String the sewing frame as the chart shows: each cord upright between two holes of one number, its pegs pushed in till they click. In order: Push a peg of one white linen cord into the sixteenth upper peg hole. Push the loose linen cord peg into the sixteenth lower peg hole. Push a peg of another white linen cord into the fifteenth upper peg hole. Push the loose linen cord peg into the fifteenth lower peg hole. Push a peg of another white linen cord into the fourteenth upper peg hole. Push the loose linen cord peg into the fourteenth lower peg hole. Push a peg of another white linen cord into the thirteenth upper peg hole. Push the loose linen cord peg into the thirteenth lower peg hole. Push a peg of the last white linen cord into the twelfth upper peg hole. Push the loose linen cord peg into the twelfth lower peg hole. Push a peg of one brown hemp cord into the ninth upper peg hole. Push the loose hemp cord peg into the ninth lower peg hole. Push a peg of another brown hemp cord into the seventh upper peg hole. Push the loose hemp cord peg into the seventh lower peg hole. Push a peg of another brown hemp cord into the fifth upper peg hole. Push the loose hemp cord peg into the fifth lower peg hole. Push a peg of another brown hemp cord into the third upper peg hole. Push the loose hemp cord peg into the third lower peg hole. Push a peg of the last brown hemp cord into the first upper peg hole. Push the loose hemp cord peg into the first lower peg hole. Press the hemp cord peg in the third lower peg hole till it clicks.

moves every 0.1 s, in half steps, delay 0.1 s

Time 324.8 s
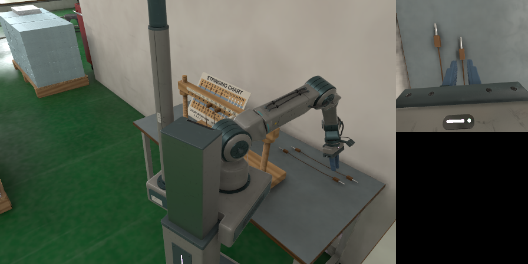C533 R665726519522594474424500436019e607610489

hold
R502504498500500500505
R502510496
R503520494
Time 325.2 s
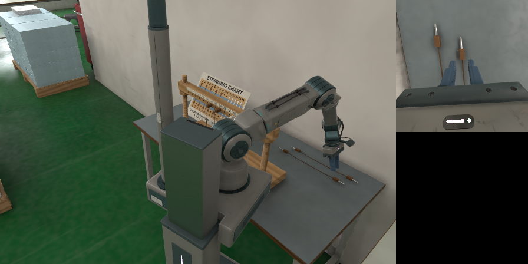C533 R665727519522594474424500435024e607611489

R507528493
R509536491
R509538489498502500500
R509536487
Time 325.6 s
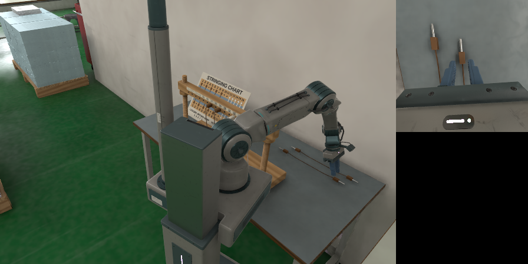C533 R666733517522594474423500436024e608615489

R509532489
R507524493
R504514498
R500508500
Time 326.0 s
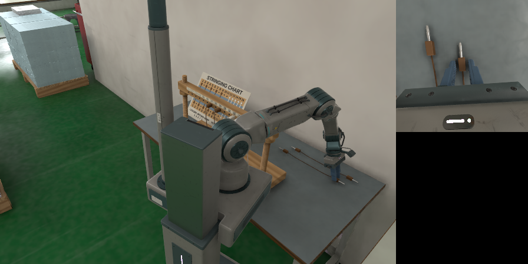C533 R668739515521594473423499436024e609621489

R500502500
hold
hold
R500500500500500500476
hold
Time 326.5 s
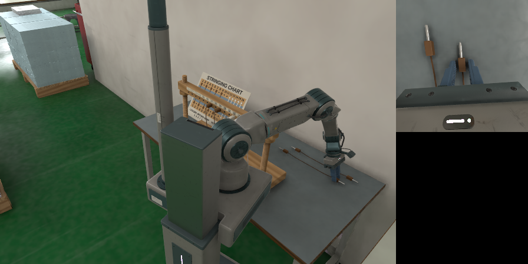C533 R668740515521594473423499436024e609622489

hold
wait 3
R500498500
R500494502
R500488502
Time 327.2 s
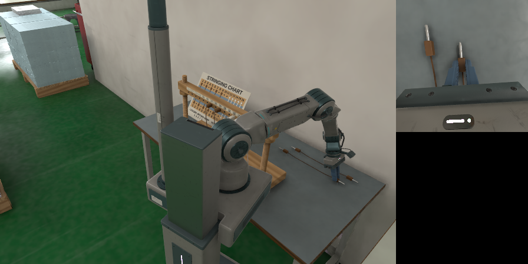C533 R668740515521594473423499436013e609622489

R498480500
R498470500
R498462500
R496454504
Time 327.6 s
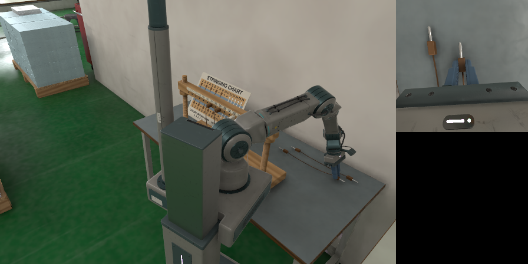C533 R668735516522594473423499436013e609617489

R494448505500500500500
R494436505
R497426506
R497420508
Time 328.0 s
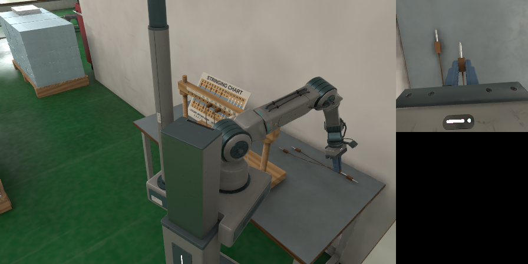C533 R667723517522594473423500436013e607606488

R495418511500500500500e488444485
R491416511e486444483
R489418509
R489422509500498500500
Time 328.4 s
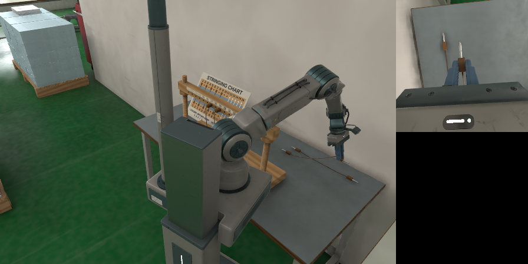C533 R666705519522594474423500436013e604594485

R491422509
R491426511500498500500
R491430513500498500500
R491434513500496500500
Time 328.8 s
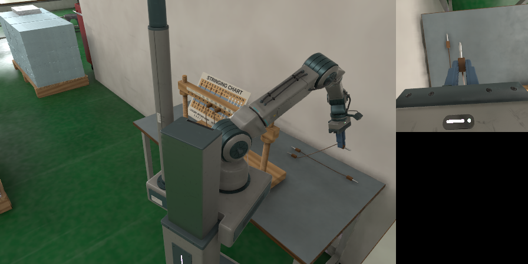C533 R664689521523594474424501435013e599584483

R493438511500496500500
R495442509500496500500
R495448507500496500500
R493450507500496500500
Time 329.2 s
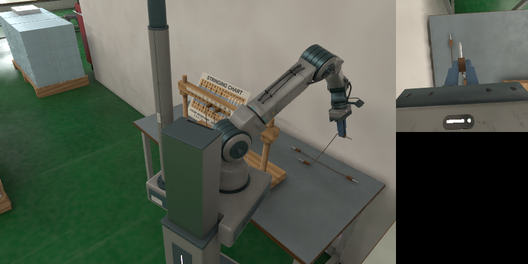C533 R662678523524594475426501433013e596579482

R493454507500494500500
R492456505498494500500
R492460499498494500500
R487466495500494500500
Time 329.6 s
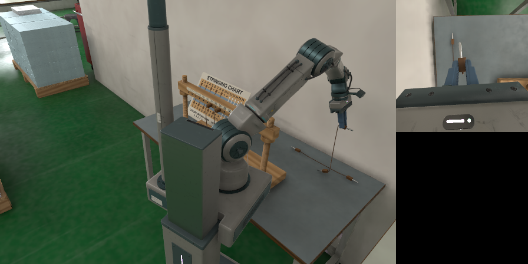C533 R661668524525594475429500430013e593574480

R485472490500492500500
R482476486500492500500
R480480482500492500500
R475486475500490502500
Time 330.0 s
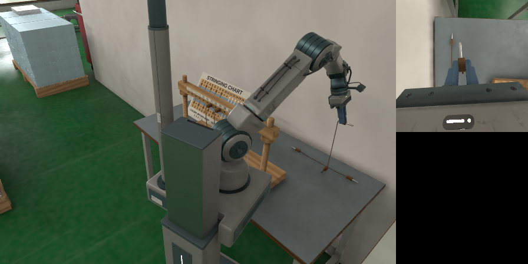C533 R658662522526594477432500426013e589569477

R470488469500490502500
R466492468500490500500e476466466
R462494466500488500500
R460496462500488500500
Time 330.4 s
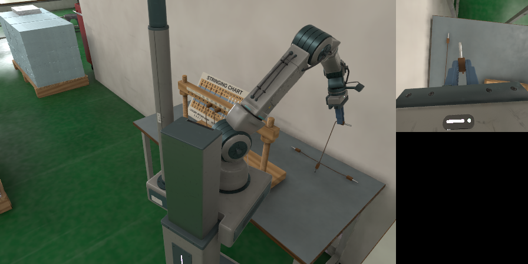C533 R652659517528594479438500422013e585562471

R455498459500488502500
R451500459500488502500
R451502457500490500500
R453500459500490500500
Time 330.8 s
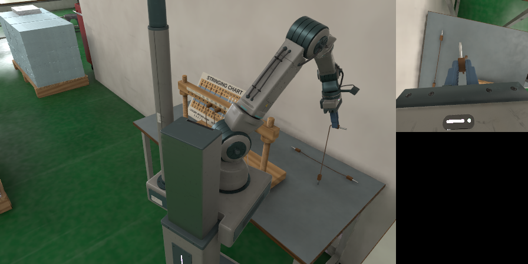C533 R641659507529594482446500416013e575552463

R457498460500490500500
R462496466500490500500
R464498470498492500500
R469500475498492502500
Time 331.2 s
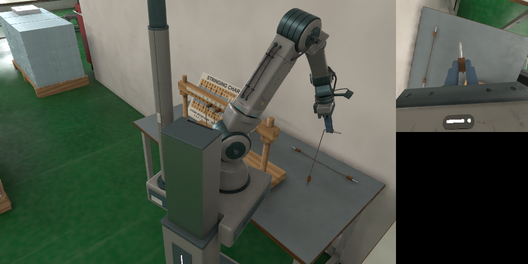C533 R634659500531594484452501412013e569548460

R473500477500494502500
R478500480500494500500
R480500484500496500500
R487500491
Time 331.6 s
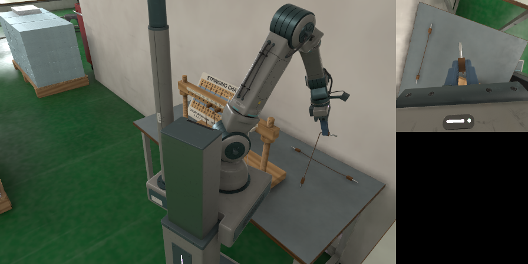C533 R627659495531594485457500410013e562544457

R493500495500498500500
R496502496
hold
hold
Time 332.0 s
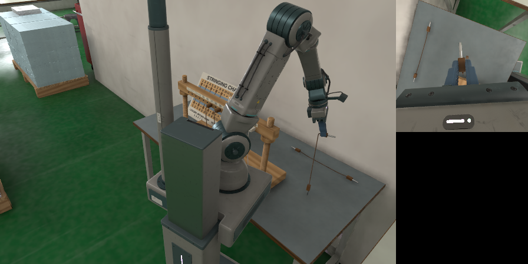C533 R626659493532594485458500409013e561544456

hold
hold
hold
hold
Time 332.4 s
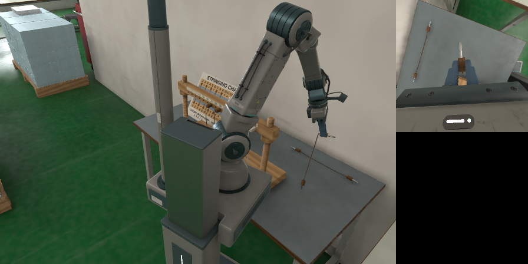C533 R626659493532594485458500409013e561544456

hold
hold
hold
hold
